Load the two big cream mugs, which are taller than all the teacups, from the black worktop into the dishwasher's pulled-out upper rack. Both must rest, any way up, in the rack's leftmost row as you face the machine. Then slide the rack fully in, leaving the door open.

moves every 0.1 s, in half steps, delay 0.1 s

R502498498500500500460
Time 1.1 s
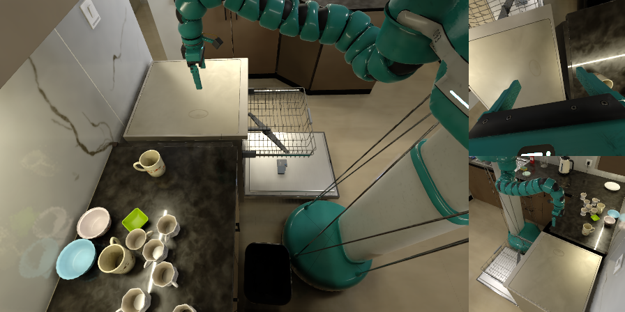C557 R458636424500600500496500400110e512578425

R496504487498508500460
R490514469492520498460
R484522456488528500500
R481528451486534499460
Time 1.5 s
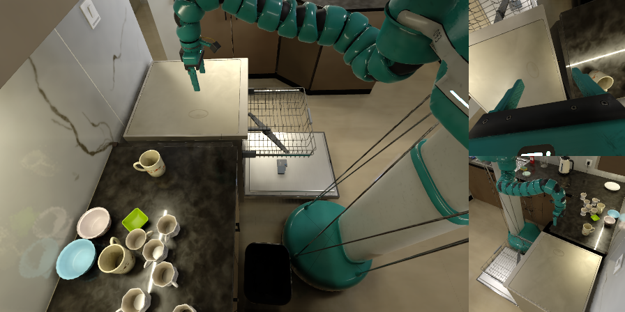C557 R455639419501600495484495401074e510580424

R482530448486536497460
R482530448486536497500
R480526445486534497500
R482522446486536497500
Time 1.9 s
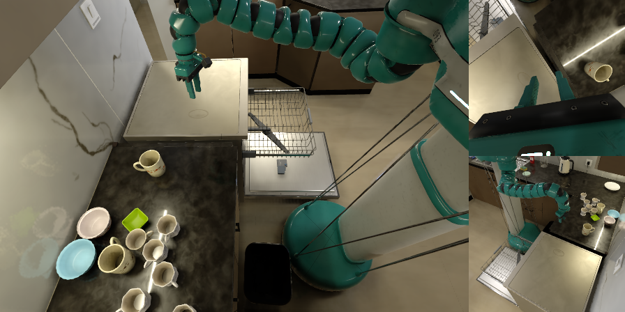C557 R451645408500599484458486410034e505585421

R484520446487536495500
R486520446485534493500
R488516445486534489500
R491512443486534487500
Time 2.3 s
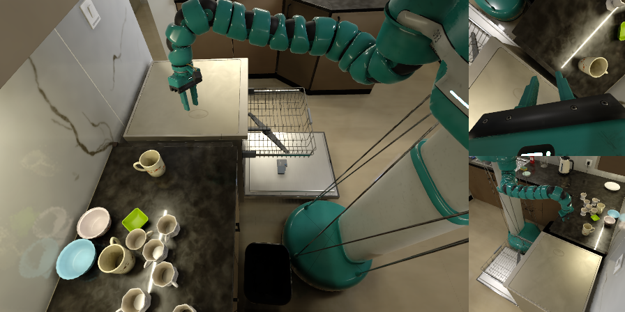C557 R447650397501597474435481426034e502589418

R491510441486532487500e481502484
R493508444486532487500e482502486
R495506442485532485500e482502486
R494504438485532485500e481508484
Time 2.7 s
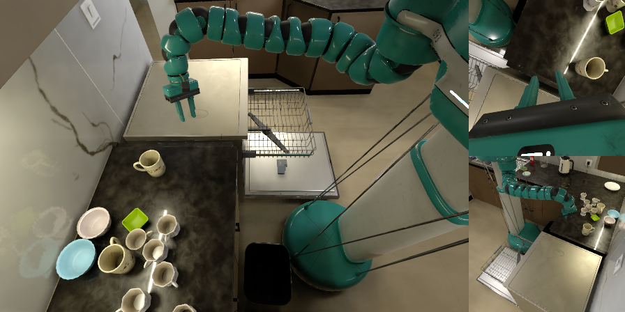C557 R445653383504592462416483449034e498589415

R492500437485532485500e484520487
R488498435483530484500e482532488
R489496431480530486500e484536487
R486494426480530488500
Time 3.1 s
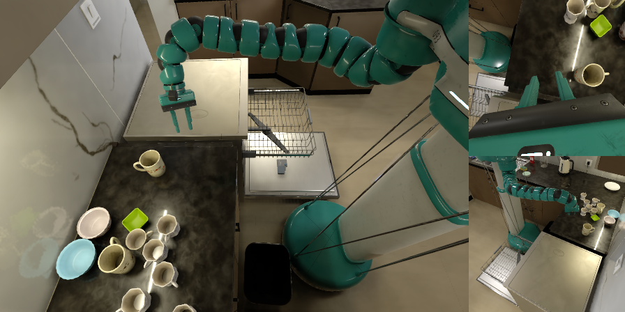C557 R443653371505587451406487468034e494594412

R484490424480532488500
R483488419480532488500
R480484415480532490500
R475482409481532494500e498528469
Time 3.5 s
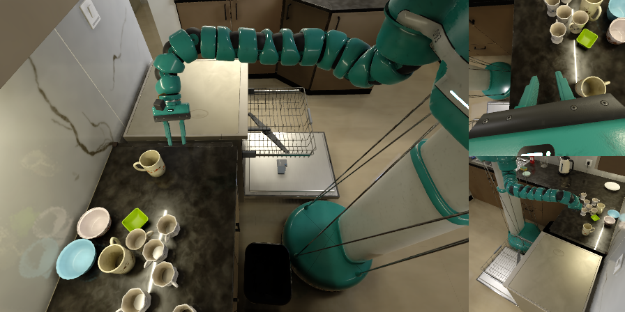C557 R438650354499578438401493493034e493597407

R474478405480532496500
R469474400480534498500
R467470398480534498500
R465468395482536500500
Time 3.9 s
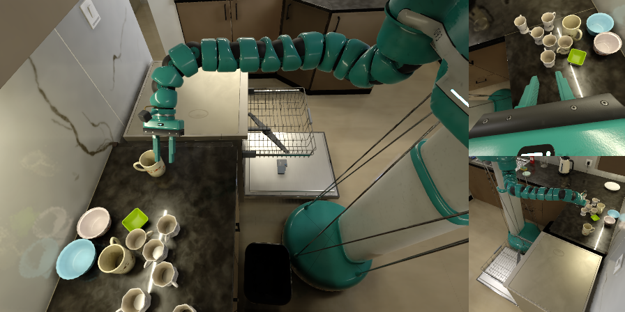C557 R430645331484568428402498521034e493599397

R463468397483536503500
R465466397485536505500
R468468404486534508500
R471468417488532508500
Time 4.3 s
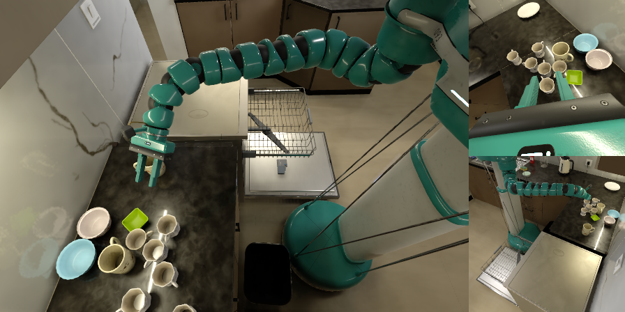C557 R423639313467561428409500542034e495596384

R477470422490530508500
R480470427490530508500
R479470431490530508500e522612398
R471466431488536510500e525584385
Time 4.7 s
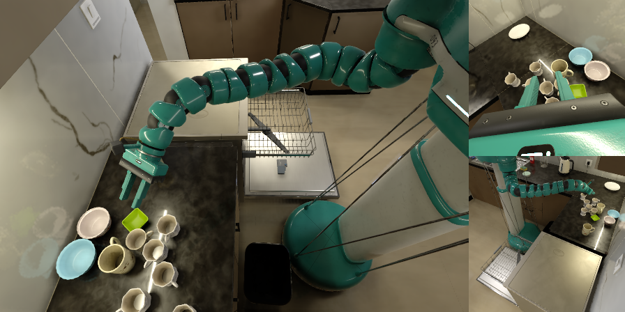C557 R419633298453555431417499556034e497607371

R469476420488542510500e528572369
R472480423488540508500e528554377
R483478442492528509500e518532406
R490480467496518507500e513520435
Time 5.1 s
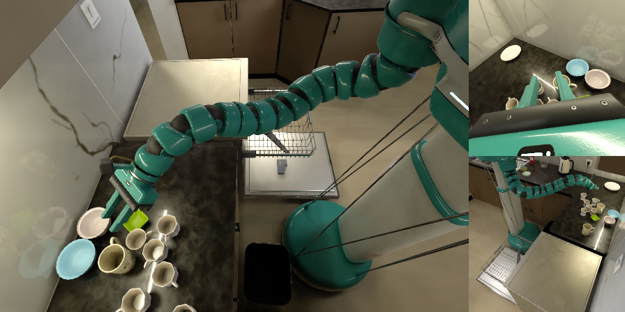C557 R414627283434547441434501575034e501618348

hold
hold
hold
hold
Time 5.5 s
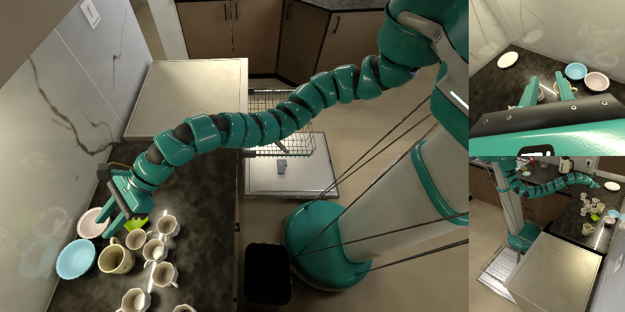C557 R413627282432546443436500577034e502619343

hold
hold
R503498494
hold
hold
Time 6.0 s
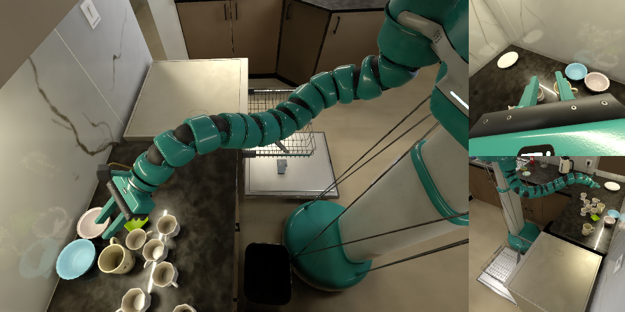C557 R413627282432546443436500577034e502619343

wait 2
R504506499e500510500
R504518499e500522500
R502530498e498532500
R500540498e500540500
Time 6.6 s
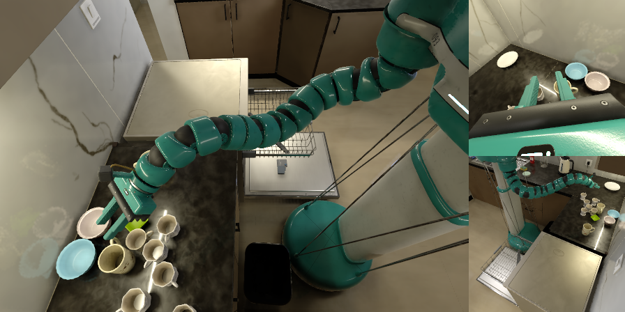C557 R413631282432546443436500577034e503623343

R503550496e502548500
R503550496e502548500
R502542498e500544500
R502536498e500538502
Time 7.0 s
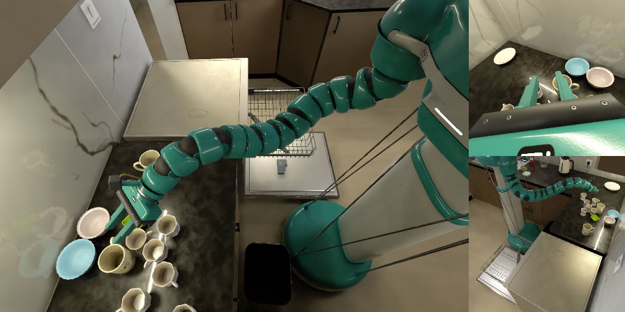C557 R413641282432546443436500577034e503633343

R502534498e500536502
R502534498e500536502
R502538498e500540502
R502542498e500542502
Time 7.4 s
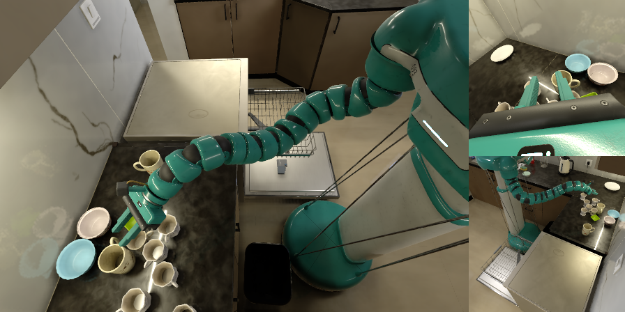C557 R413648282432546443436500577034e503641343

R502538498e500540502
R502538498e500540500
R502534498e500536502
R502534498e498536502
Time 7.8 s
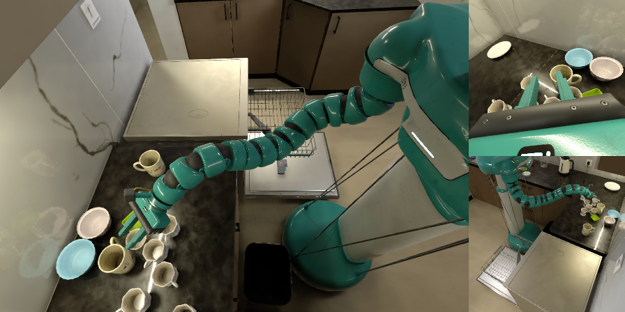C557 R413658282432546443436500577034e503649343

R502536498e498538502
R502538498e500540502
R502540498e500540502
R502536498e500538502
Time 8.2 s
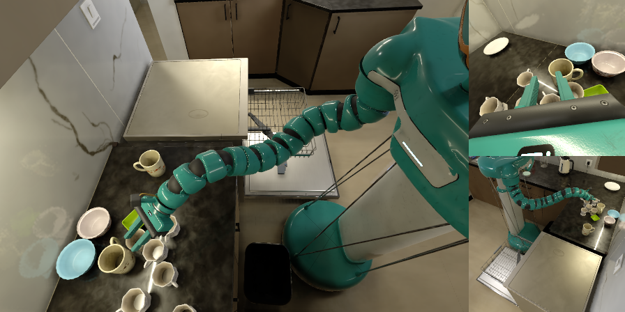C557 R413666282432546443436500577034e503658343

R502534498e498538502
R502530498e498536502
R502522498e498526502
Re498512502
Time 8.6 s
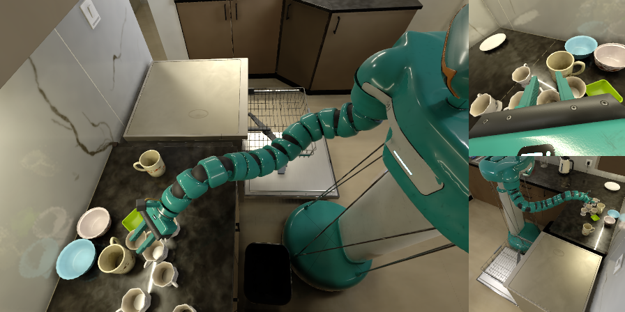C557 R413673282432546443436500577034e503665343

hold
R502500498
hold
hold
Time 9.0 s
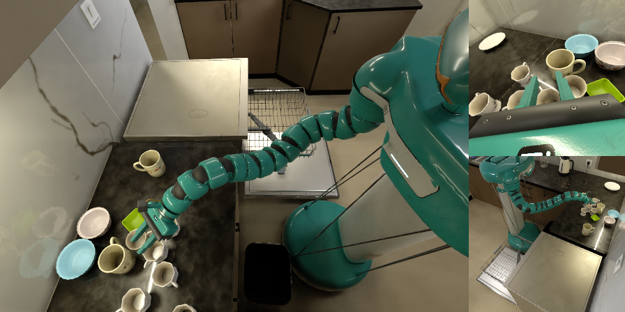C557 R414673282432546443436500577034e502665343

R478506479e477498491
R455510461e452484484
R440508454e443472477
R441510456e450462472
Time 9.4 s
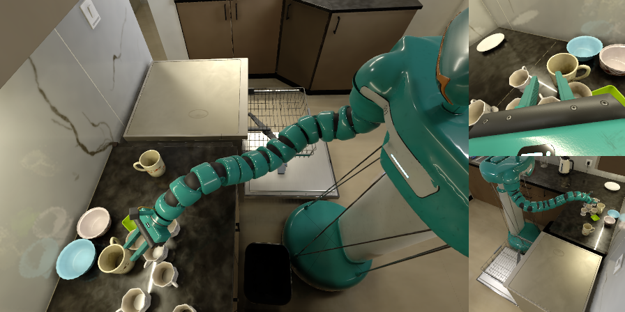C557 R403675274432546443436500576034e494662340

R447508459500502502500e458458467
R456510465e468452465
R469518473e478464467
R479528484
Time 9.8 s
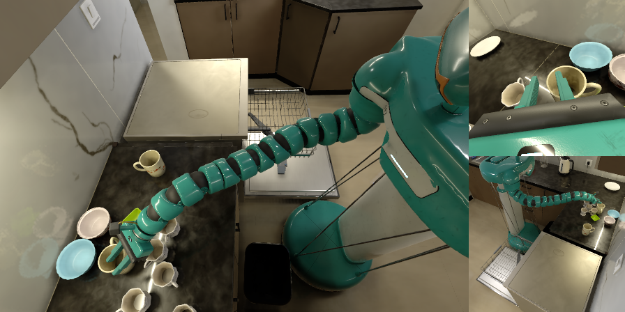C557 R395679267432546443436500577034e487653333

R488534489
R493532495
R496526497500502500500
hold
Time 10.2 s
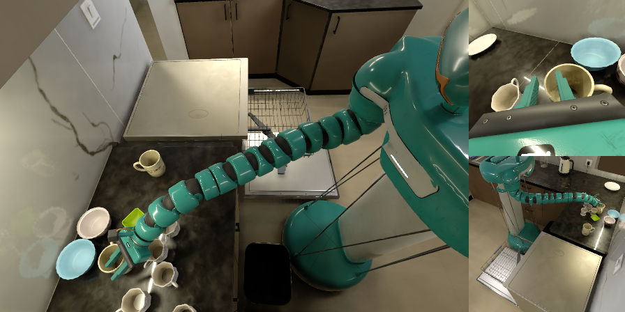C557 R393685266432546443436500577034e486653330

hold
R504498499500502500466
hold
hold
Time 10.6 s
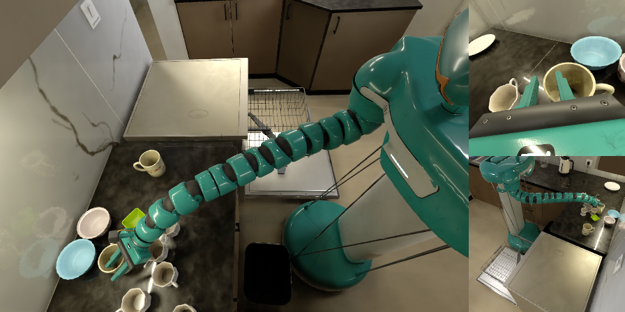C557 R393685265431545444437500578034e486652329

hold
hold
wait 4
R504494501e500502500
R504482501e500492500
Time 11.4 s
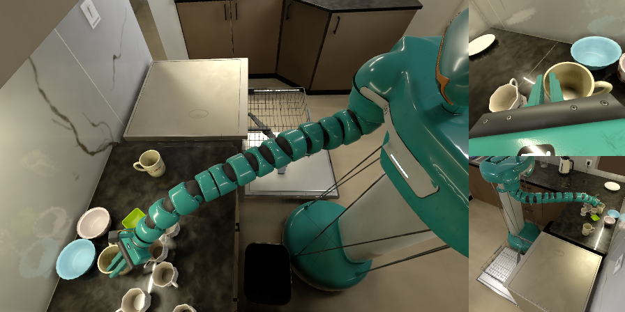C557 R393685266431546444437500578012e486652329

R504468501e500474500
R504454499500500502500e500462500
R504444501e500452502
R504440501e498448502
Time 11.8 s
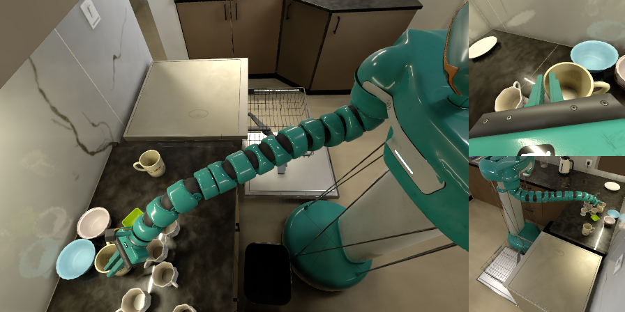C557 R393678266431546444437500578011e486645329

R502442502e498448500
R502448502e498452500
R504452501e500456500
R504452501e500458500
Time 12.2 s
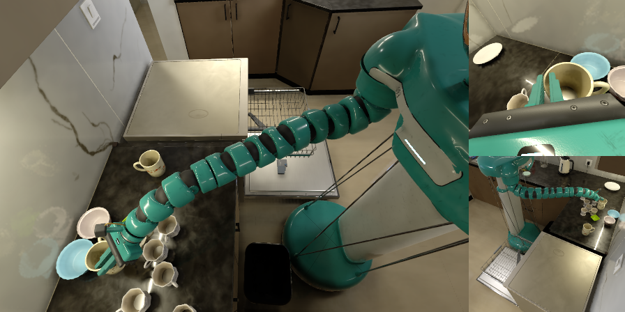C557 R393666266431545444437500578011e486634329

R504458501e498466500
R504460501e500462498
R504456501e500458498
R504452501e500454498
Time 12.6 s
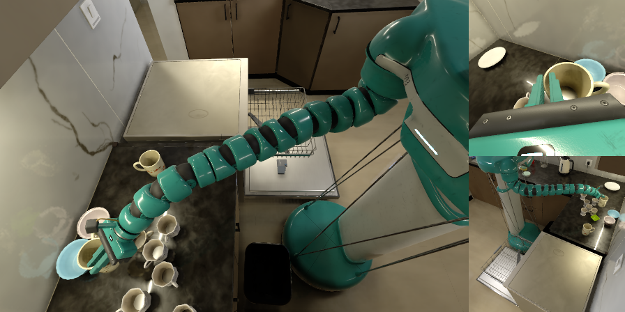C557 R393657266431545444437500578011e486625330

R504450501e498454500
R504452499e498458498
R504456501e498458500
R504456501e498460500
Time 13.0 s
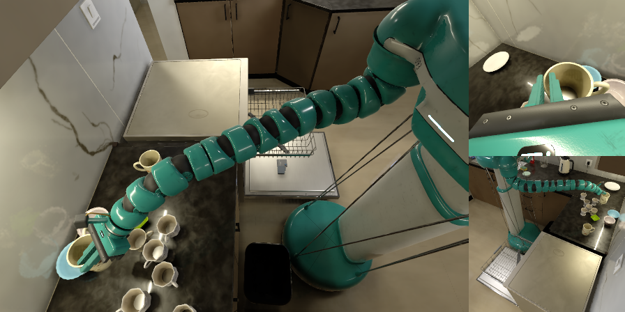C557 R393647266431545444437500578011e486616329

R504452501e498456500
R504454499e498458498
R504462501e500464498
R506464501e500468500
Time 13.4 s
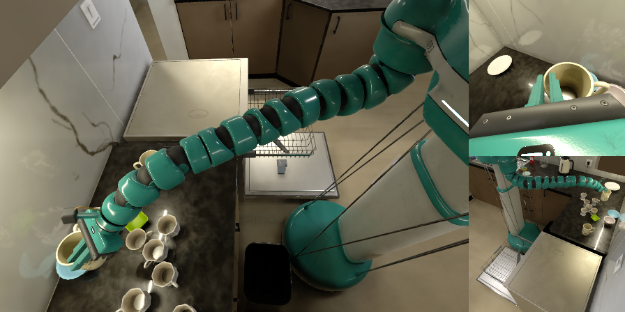C557 R392639266431545444437500578011e486607329

R506466501e500468498
R504474501e498478498
R504486499e496490497
R504494499e498500498
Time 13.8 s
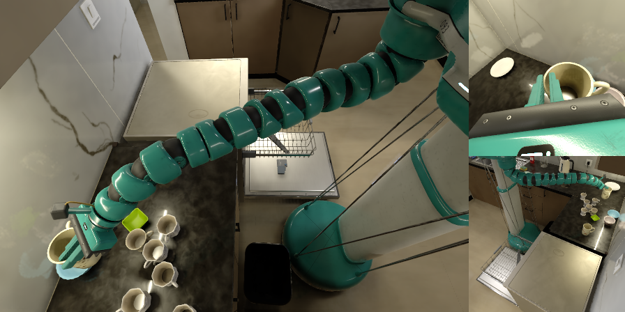C557 R392634266431546444437500578011e486602329

Re500498498
hold
hold
R514498513
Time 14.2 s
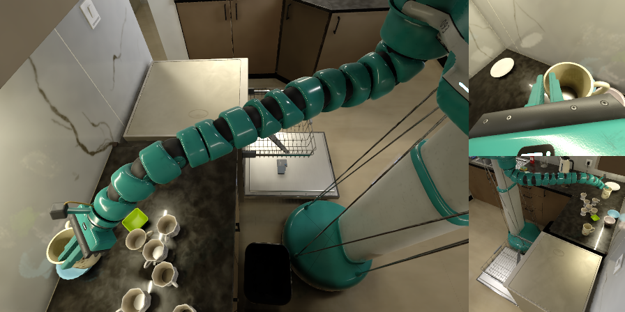C557 R392634266431545444437500578011e486602329

R522502525
R526504534
R527504530
R527502530
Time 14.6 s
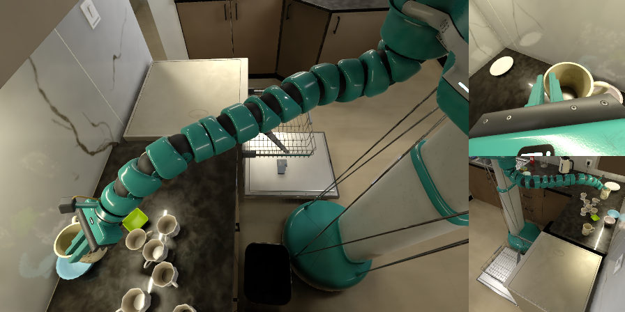C557 R397635271431546444437500578011e489609337

R533510537500500500500e527552530
R538510546e534546535
R539508548498500502500e540554526
R543510551e546558515
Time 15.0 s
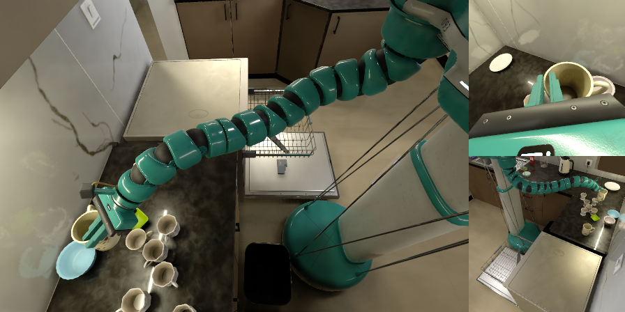C557 R404637281431545444438501578011e497621343

R544512556500502500500e553556502
R543514559500502500500e554550496
R549516563500502500500e557544489
R552516567500502500500
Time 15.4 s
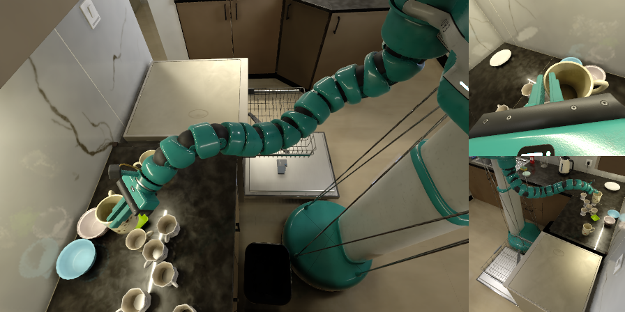C557 R414640294430545444439502579010e509632342

R557518574500502500500
R562520579500502500500
R563522584500502500500
R561522583500502500500
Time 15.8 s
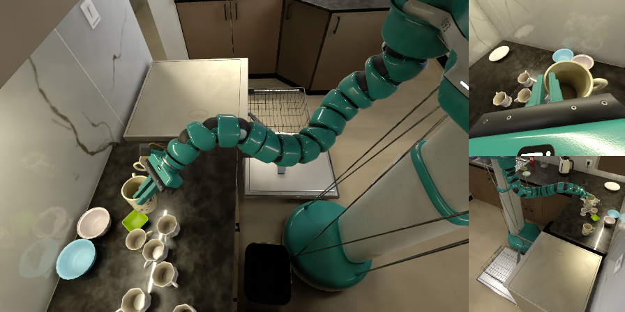C557 R427644312429545445440504580010e523638338

R561520581500502500500e531540518
R563516582500502500500e527542528
R563518582500502500500e529534530
R565520582500502500500
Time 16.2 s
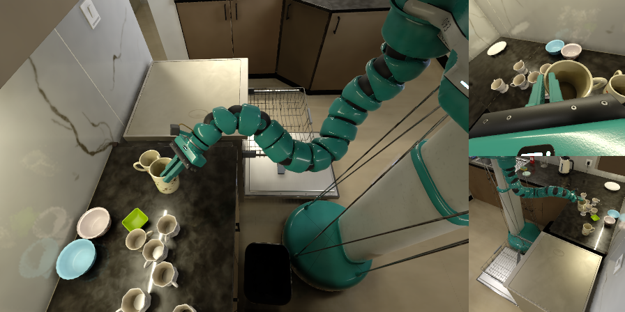C557 R439648328428545446442505581009e530646343

R565518586500502500500
R565520586500500498500e524524545
R556518576500500498500e519526549
R543512559
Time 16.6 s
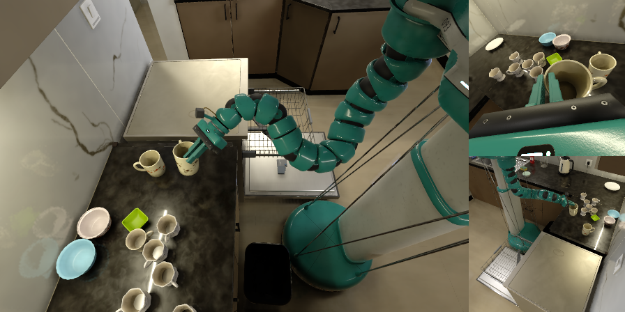C557 R454652349428545448444506583009e536651351

R536510544500500500500e513520535
R530506543e514546562
R535508550e521570600
R549514561500500500500e537578632
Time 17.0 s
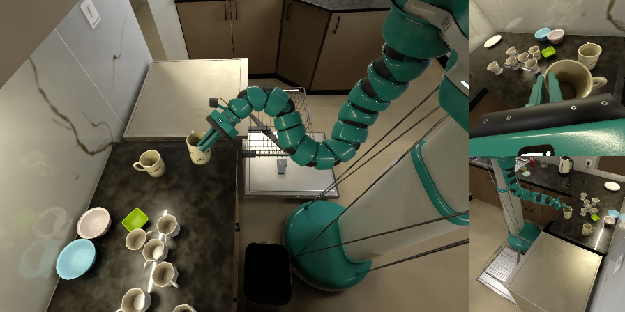C557 R461655359427545448445506583009e540660364

R561518573498502500500e554568639
R568520579e560550628
R567518583498500500500e562534610
R567520584498502498500e564524598
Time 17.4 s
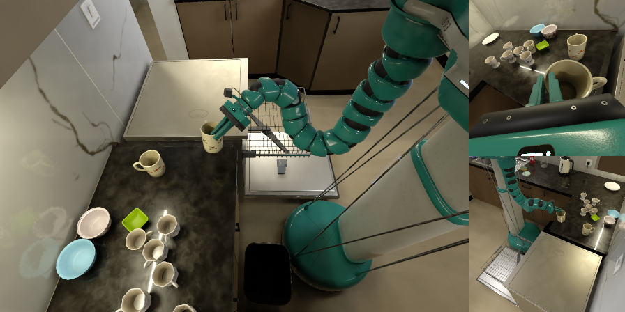C557 R474659376427544449446507584009e552671390

R567520586e569520593
R567518586e575516594
R567516586500502500500e584510594
R568518589e594504594
